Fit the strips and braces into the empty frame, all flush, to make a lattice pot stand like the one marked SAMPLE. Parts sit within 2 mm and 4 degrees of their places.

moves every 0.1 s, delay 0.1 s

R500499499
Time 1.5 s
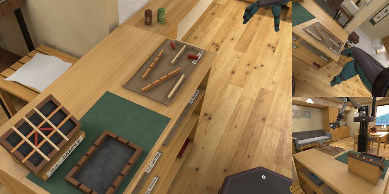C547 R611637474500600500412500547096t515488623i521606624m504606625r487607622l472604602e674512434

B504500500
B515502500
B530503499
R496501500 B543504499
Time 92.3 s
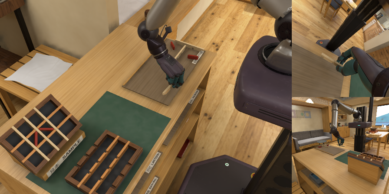C547 R527684441499600500580501439005t515536624i524556626m506556625r490542559l478541553e548557459

R469498451499522500500
R468500450499522500500
R468499449499522500500
R468499450500522500500
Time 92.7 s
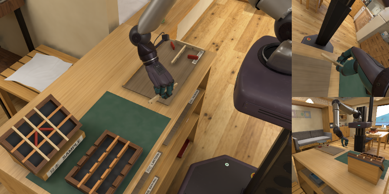C547 R516684425500600500562500422005t515536624i524556626m506556625r490542559l478541553e543559456

R467498450500523501500
R467499450500523501500
R466499450499523501500
R467499450499522500500
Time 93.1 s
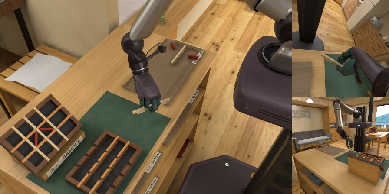C547 R505684408500600500540500408005t515537624i524556626m506556625r490542559l478541553e537561452

R467499450499522500500
R467498449500522501500
R467498449500523501500
R467498449500523501500
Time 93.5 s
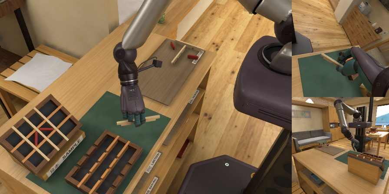C547 R493684392500600500515500401005t515537624i524556626m506556625r490542559l478541553e531563446

R468499449499523501500
R468499450499522501500
R468498451500522501500
R468498451500522501500
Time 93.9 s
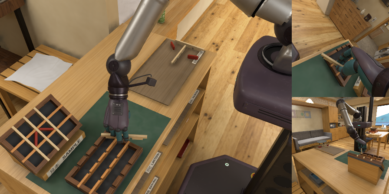C547 R482683375500600500489500401005t515537624i524556626m506556625r490542559l478541553e525564438

R468499450500522501500
R468500450499522501500
R471502453499521501500
R474504458500519500500
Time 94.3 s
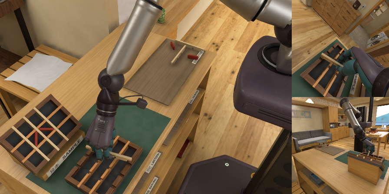C547 R470684359500600500465500406005t515537624i524556626m506556625r490542559l478541553e518565425

R478506467500515500500
R482507475500512501500
R488509484500508501500
R494509491
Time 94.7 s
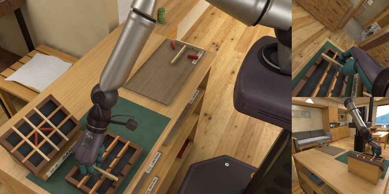C547 R463686349500600500451500413005t515537624i524556626m506556625r490542559l478541553e514567415

R498507496
hold
R501500500500500501500
R501499500
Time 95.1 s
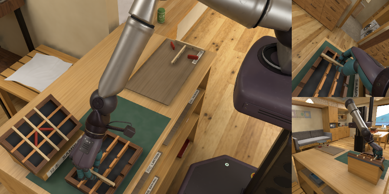C547 R462688348500600500450500414005t515537624i524556626m506556625r490542559l478541553e513569414

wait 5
R502499501
hold
hold
hold
hold
R502500501499501500500
hold
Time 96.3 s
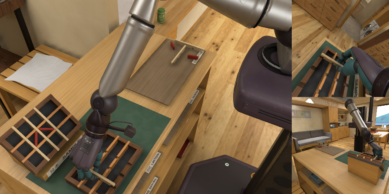C547 R463688348499600500450500414005t515537624i524556626m506556625r490542559l478541553e514569414

R502501501498501499500
hold
hold
Rt501506498
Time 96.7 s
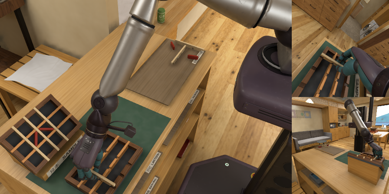C547 R463689348500600498449499414005t515537624i524556626m506556625r490542559l478541553e514570416

hold
hold
hold
hold
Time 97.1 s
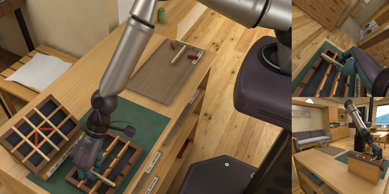C547 R463689348500600498449499414004t515537624i524556626m506556625r490542559l478541553e514570416

hold
R502499499500500501500
R502500499
hold
R501501500
R501501500
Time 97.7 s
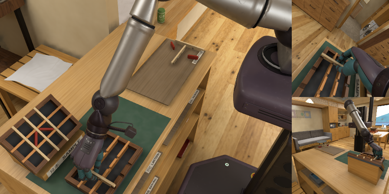C547 R463689348500600498449498414004t515537624i524556626m506556625r490542559l478541553e514571416

R501502500
R501503501
R501503501
R501504500
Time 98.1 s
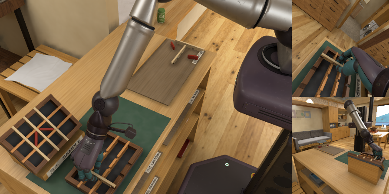C547 R463690348500600498449498414004t515537624i524556626m506556625r490542559l478541553e513572416

R501503500
hold
hold
hold
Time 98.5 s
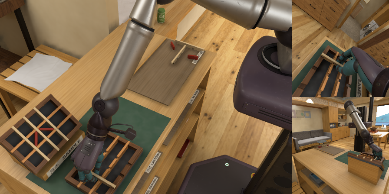C547 R463691348500600498449498414004t515537624i524556626m506556625r490542559l478541553e513573416

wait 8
R501500501
R501502501
R501503501
R501504500
R501503500
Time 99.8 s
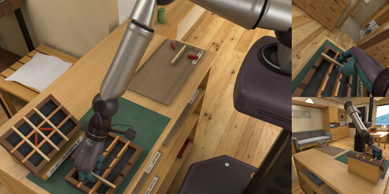C547 R463692348500600498449498414004t515537624i524556626m506556625r490542559l478541553e513574416

R501503500
R501502500
hold
hold
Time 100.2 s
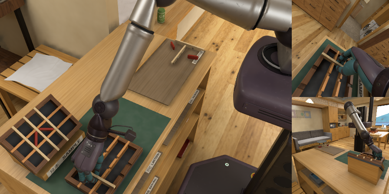C547 R463693348500600498449498414004t515537624i524556626m506556625r490542559l478541553e513575416

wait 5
Rt501503499i500499499m500499499
Rt501500500i500499500m500499500
Rt500498500i500502500m500502500
Rt500498500i500502500m500502500
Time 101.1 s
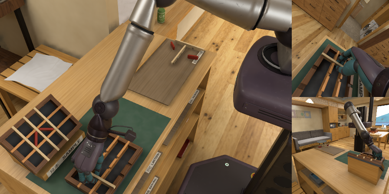C547 R463694348500600498449498414007t516535624i524557626m507557625r490542559l478541553e513575416

Rm500502500
hold
Rt500498500i500505500m500504500r500499502l500500501
Ri500504500r500498503l500499503
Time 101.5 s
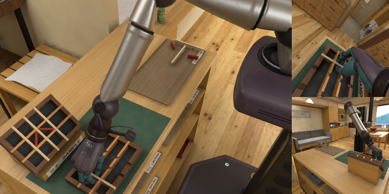C547 R463694348500600498449498414010t515534624i524559625m507559625r490542559l478541554e513575416

Rr500498503l501499504
Rt500499500r500498503l501499504
Rt500498500i500502500m500502500r500500502
Rr500500502l500500502
